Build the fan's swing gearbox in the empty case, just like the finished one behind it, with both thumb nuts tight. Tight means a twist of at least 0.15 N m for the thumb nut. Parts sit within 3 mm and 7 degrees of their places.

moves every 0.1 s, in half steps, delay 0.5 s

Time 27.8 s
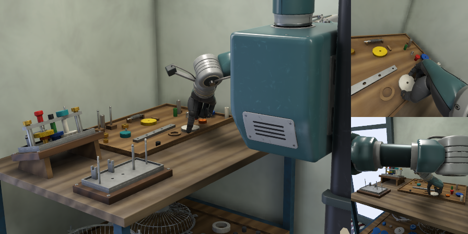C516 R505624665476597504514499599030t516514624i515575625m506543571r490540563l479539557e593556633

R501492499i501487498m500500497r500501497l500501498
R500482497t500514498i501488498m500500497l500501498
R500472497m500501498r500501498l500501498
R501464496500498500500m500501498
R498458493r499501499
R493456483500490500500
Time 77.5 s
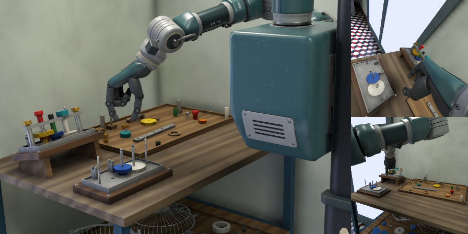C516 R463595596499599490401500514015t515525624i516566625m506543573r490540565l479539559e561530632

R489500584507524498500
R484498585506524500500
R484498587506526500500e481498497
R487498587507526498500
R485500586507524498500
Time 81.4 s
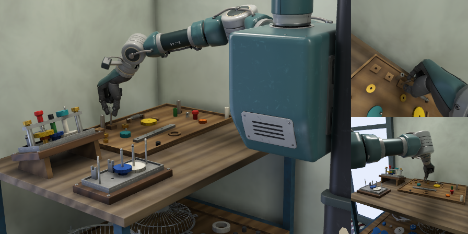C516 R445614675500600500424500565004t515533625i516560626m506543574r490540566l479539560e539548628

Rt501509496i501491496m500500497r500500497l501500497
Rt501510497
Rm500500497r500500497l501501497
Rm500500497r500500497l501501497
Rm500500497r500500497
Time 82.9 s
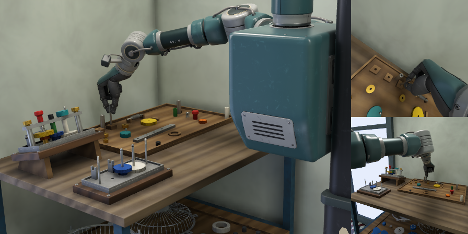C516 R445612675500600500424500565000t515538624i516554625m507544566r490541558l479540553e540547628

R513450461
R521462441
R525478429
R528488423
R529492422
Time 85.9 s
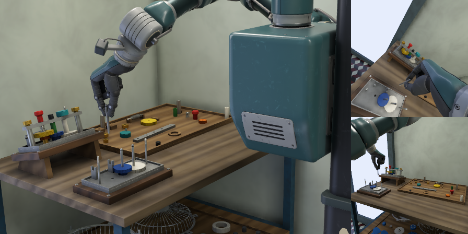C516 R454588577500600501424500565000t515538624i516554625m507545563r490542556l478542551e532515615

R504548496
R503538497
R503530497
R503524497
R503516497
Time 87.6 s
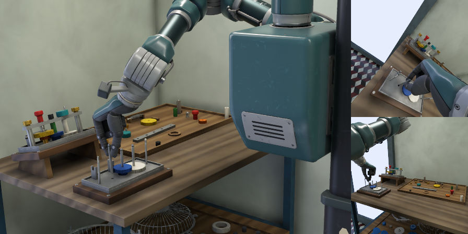C516 R457606562500600500424500565000t515538624i516554625m507545563r490542556l478542551e518522608

R500506497
R500508497
R500506497
R501506499
R501506499
hold
R500504497
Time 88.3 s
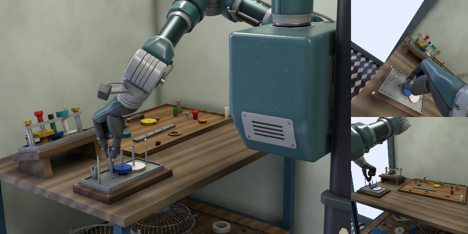C516 R457608562500600500424500565000t515538624i516554625m507545563r490542556l478542551e518523608

R500504497
R501506499
R501506499
R503504497
R503504497
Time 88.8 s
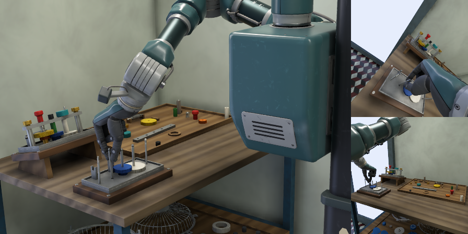C516 R457609562500600500424500565000t515538624i516554625m507545563r490542556l478542551e517524608

R503504497
R503504497
R503504497
R500504497
R500504497
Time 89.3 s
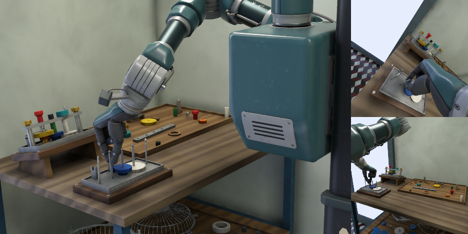C516 R457611562500600500424500565000t515538624i516554625m507545563r490542556l478542551e517525608

R500506497
R500500497
hold
hold
hold
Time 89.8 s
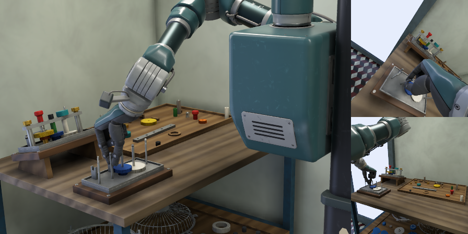C516 R457612562500600500424500565000t515538624i516553625m507545563r490542556l478542551e516525608

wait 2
Rt501507498i501493498
Rt500503499i500497499
Rt500499500i500501500
hold
Rt500498500i500502500
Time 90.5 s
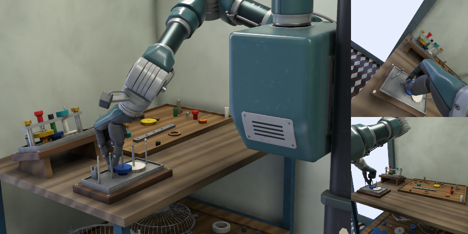C516 R457612562500600500424500565000t515538624i516553625m507545563r490542556l478542551e516525608

Rt500498500i499502500
Rt500495500i499505500m500500501
Rt500490500i499511500m500500502r500498503l501498503
Ri499512500m500499507r500498506l501498506
Rm500499505r500498505l500499504
Rm500497505l500499502
Rm500499504r500500502l500500502
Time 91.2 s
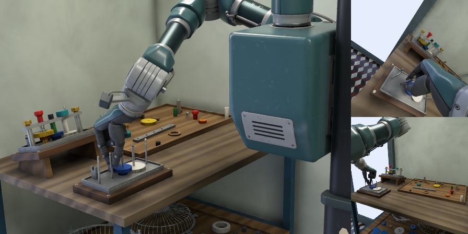C516 R457612562500600500424500565000t515535624i516556625m507545563r490542556l478542551e516525608

Rr500500502
R501492499r500500502l500500502
R501484499m500501502r500500502l500500502
R501474499r500500502
R500464497r500500502
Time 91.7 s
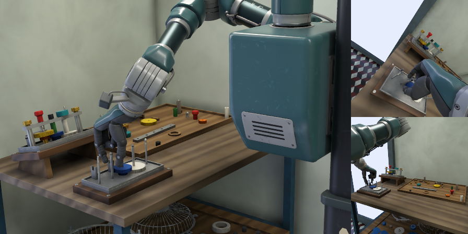C516 R457612562500600500424500565015t515526624i515568625m507543570r490540562l478539556e516525608

R500458494m499501501
R500460494
R500472494
R500488497
hold
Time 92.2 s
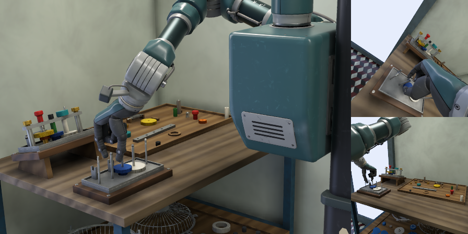C516 R457608562500600500424500565015t515525624i515569625m507543573r490540565l478539559e517524608

hold
R503498508
R507494522
R514492536
R517490547
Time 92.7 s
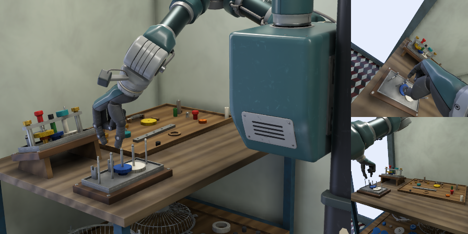C516 R457601562500600500424500565016t515525624i515569625m506544574r490540566l478539559e520519608

R518486561499498501500
R517484574497498503500
R523486579497498503500
R526486579497496503500e588504543
R522486581496496504500
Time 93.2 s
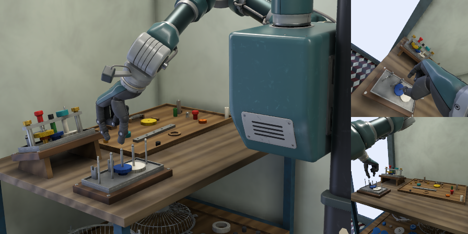C516 R459600568500600500424500565016t515525624i515569625m506544574r490540566l478539559e524519611

R515486586496496504500
R503492591496496504500
R490498593498498506500
R477508589499498504500e531520514
R468514584497496503500
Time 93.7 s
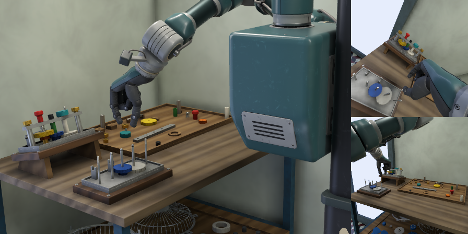C516 R465596589497600498422499563016t515525624i515569625m506544574r490540566l478539559e544519623

R462516582496496504500
R461518583498498506500
R458524578498498506500
R456532568498496506500
R455538554e462528498
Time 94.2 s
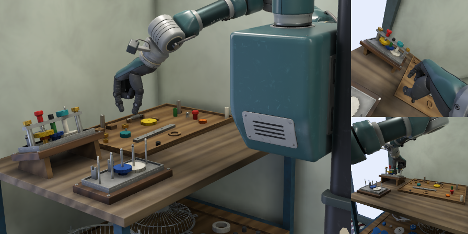C516 R463595614494600494420498560016t515525624i515569625m506544574r490540566l478539559e561524630

R456542541
R463546526499500501500
R474546517
R488544508
R497538500
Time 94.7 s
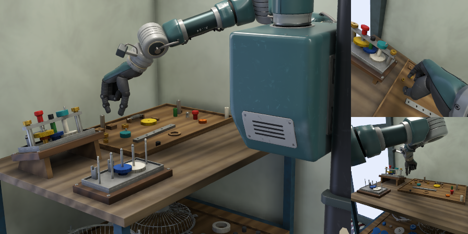C516 R451603635490599490418497557016t515525624i515569625m506544574r490540566l478539559e558532632

R500530497
R500522497
R500512497
hold
hold
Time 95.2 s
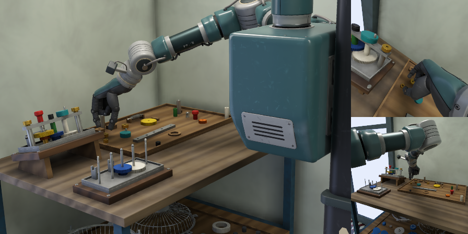C516 R444615642490599489418498557016t515525624i515569625m506544574r490540566l478539559e548540631

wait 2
R501500496t500501500i500498500
R502506494t501506499i501494499m500500499r500500499l500500499
R504510496t500501500i500499500m500500501r500500501l500500501
R503510497t500505499i500495499m500500499r500500499l501500500
R503510497t500499500i499500500m500500501r500500501l501500501
R503510497t500502500i500497500r500501500
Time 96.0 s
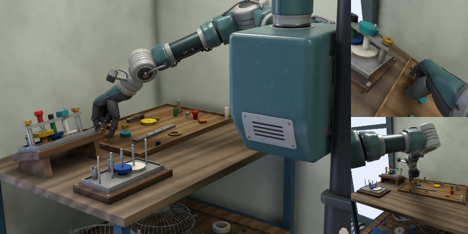C516 R444619642489599489418497557016t515525624i515569625m506544574r490540566l478539559e547542631

R503508497t501506499i501494499m500500497r500501498l500500498
R503504497t500499501i500501501m500500501r500500501l500499500
R503504497m500500501r500500501
R501504499i499504501m500500502l500500501
R500504497
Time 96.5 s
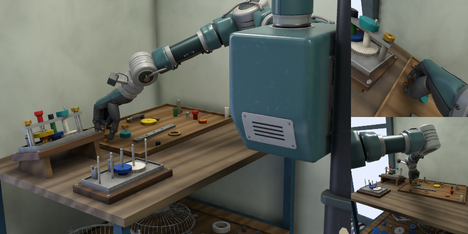C516 R444622641489599489418497557009t515530624i515564625m506544573r490540565l479539559e547544631

R500504497t500499500
R500498497
Rt500499500
hold
hold
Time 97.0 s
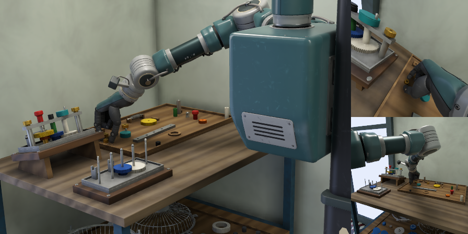C516 R445624642489599489418497557011t515529625i515565626m506543574r490540566l479539559e547545631

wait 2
Rt500502500i500497500
Rt500506500i500494500
R498498496i500494500
Rt500505500i501493500
R498500496t500505500i501493500
Rt500501499i500497499
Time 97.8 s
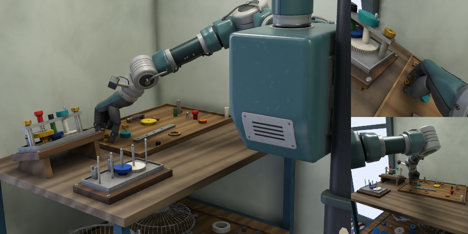C516 R445624642489599489418497557012t515528624i515565626m506544574r490540566l479539559e547545631

Rt501506498i501494497m500500499r500500498l500500499
R501502496t501507498i501493497m500500497r500500497l500500497
Rt501509498i501493498
R500502497t501508498i501493498m500500497r500500497
Rt501508498m500500497r500500497l501501498
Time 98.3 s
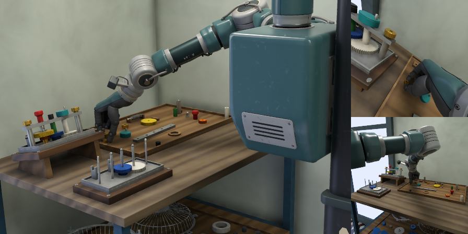C516 R444624641489599489418497557003t515533625i516558627m506544574r490540566l479539559e547545631

Rm500500497l501501498
Ri501493498m500500497r500500497l500501498
Rm500500497l500500498
hold
Rm500500497r500501498l500501498
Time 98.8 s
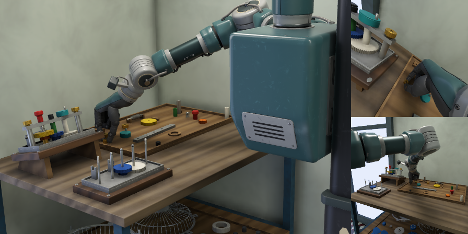C516 R444624641489599489418497557002t515534624i516557626m506544571r490540563l479539556e547545631

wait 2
R500500497r500501499
R500496497
R500490497
R500484497
R503480497
R503480497i501494498
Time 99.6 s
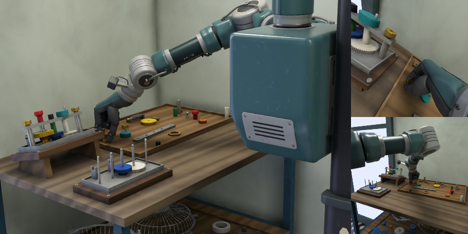C516 R444624641489599489418497557002t515534624i516557626m506544565r490541558l479541552e547545631

R503482497t501505499i500496499l500500501
R500484497m500500501r500500501l500499501
R500488497m500500502r500500502l500499502
Ri501495498
Rm500500502
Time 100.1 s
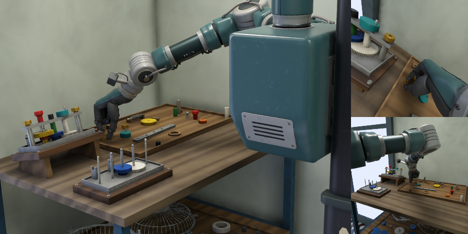C516 R444621641489599489418497557002t515534624i516557626m506544565r490542558l479541552e547544631

hold
hold
R503494497
R504488496
R505478494
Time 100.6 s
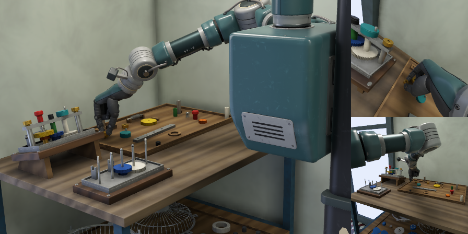C516 R444618641489599489418497557002t515534625i516558626m506544567r490542559l478540554e548542631

R507474493
R509466490
R512460487
R518456476
R525458463500498500500
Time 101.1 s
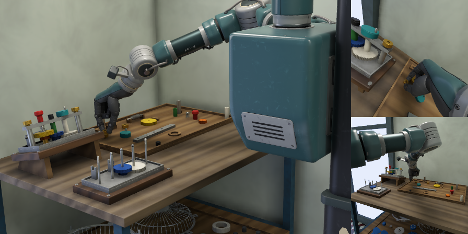C516 R445616641489599489418497557002t515534625i516558626m506544568r490542560l478540554e549542631

R530462451500494500500
R532470443500492500500e528478501
R535476440501490499500
R536478438501490499500
R537478440500490500500
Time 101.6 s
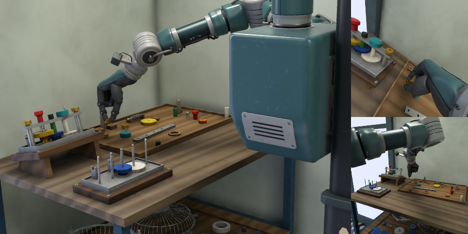C516 R448607637489599490418497557002t515534625i516558626m506544568r490542560l478540554e553537632

R539476438499490499500
R533478433499490499500
R521482428500488500500
R507488423500488500500e487484494
R492494418499490499500
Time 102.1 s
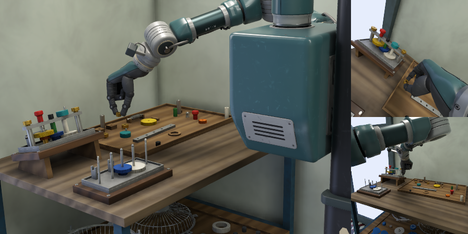C516 R458599622490599490414496551002t515534625i516558626m506544568r490542560l478540554e562531632

R484496419499490499500
R484496422500490500500
R485498423500490500500
R487502421500490500500
R487502421500490500500e449490482
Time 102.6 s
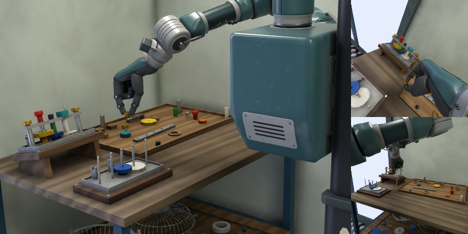C516 R463595604491599488409496542002t515534625i516558626m506544568r490542560l478540554e565528632

R487502421500490500500
R488502426500490500500
R492504431500490500500
R497510444
R501516453
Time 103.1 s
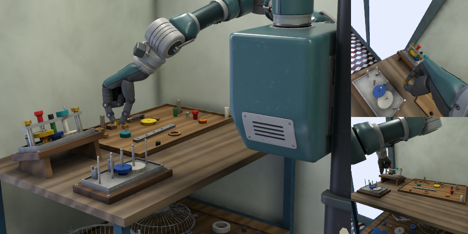C516 R459595583492599487406497533002t515534625i516558626m506544568r490542560l478540554e553525629

R504522466
R503528481
R502526491500498500500
R500518494
R498510496
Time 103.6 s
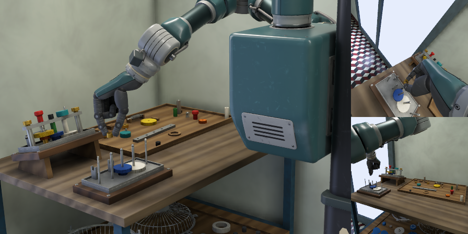C516 R457596566493599487404497526002t515534625i516558626m506544568r490542560l478540554e540524623

hold
hold
hold
R501500499
R503500500
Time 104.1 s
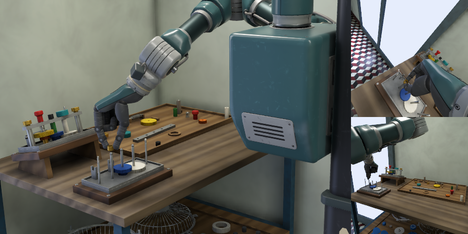C516 R457602562493599487403497525002t515534625i516558625m506544568r490542560l478540554e535528623

R503502500
R500502500
R500504500
R501506499
R503506497
R501506496
R500506497
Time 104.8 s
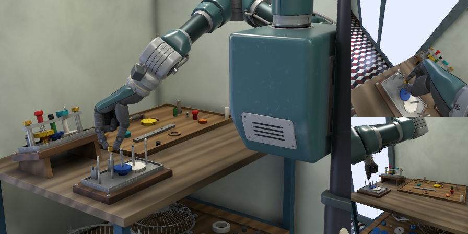C516 R457603563493599487403497525002t515534625i516558625m506544568r490542560l478540554e535529623

R500508497e497500497
R500508497
R501510499
R501510499
R500510497
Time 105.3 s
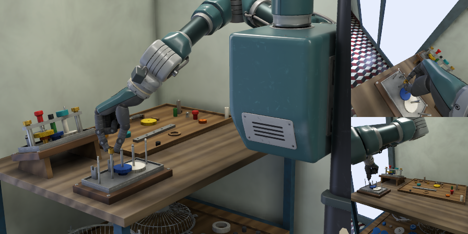C516 R457604563493599487403497525002t515534625i516558625m506544568r490542560l478540554e535530623

R500510497
R501512499
R501512499
R501512499
R500512497
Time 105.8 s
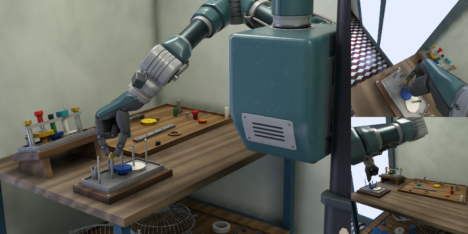C516 R457607563493599487403497525002t515534625i516558625m506544568r490542560l478540554e535531623

R500510497
R500510497
R500512497
R500514497
R500512497
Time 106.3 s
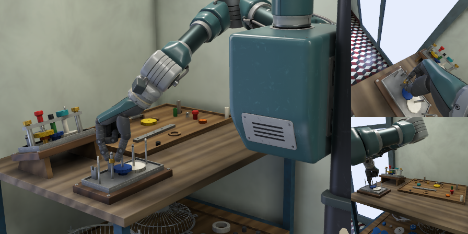C516 R457610563493599487403497525002t515534625i516558625m506544568r490542560l478540554e534533623

R500510497
R501510499
R501512499
R501514499
R501498499
